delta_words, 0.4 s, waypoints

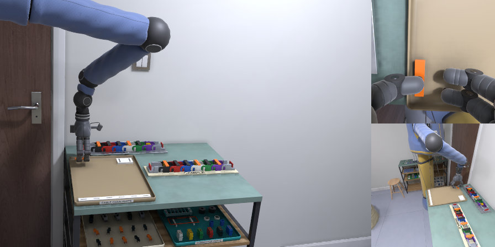R -384 697 1643, 1 100 -4, 33 -4 -94, 24, tips 0 -24 158, 15 23 160, -15 22 160. Base. Camera 717, 3 29 96, 100 -10 0

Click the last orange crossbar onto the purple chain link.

R right 4 down 1 near 16 open 1t500500500i500500500m500500500 B500500500
